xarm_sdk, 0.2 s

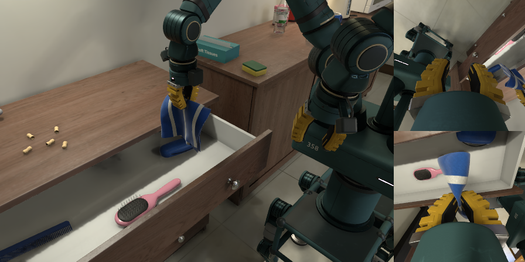R 454 -385 959, 0 0 -100, -100 0 0, 2. L 419 -40 1007, 0 -15 -99, 48 -87 13, 37. Camera 917 136 1365, -57 -58 -59, -72 70 1
right.set_servo_cartesian([453.6, -385.0, 959.1, 180.0, 0.1, -90.1])
right.set_gripper_position(19)
left.set_servo_cartesian([419.3, -39.9, 1007.5, 172.6, 4.0, 28.5])
left.set_gripper_position(356)

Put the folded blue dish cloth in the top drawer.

right.set_servo_cartesian([454.3, -381.5, 927.1, 180.0, 0.0, -90.1])
right.set_gripper_position(21)
left.set_servo_cartesian([419.5, -40.2, 1007.4, 172.6, 4.1, 28.5])
left.set_gripper_position(339)
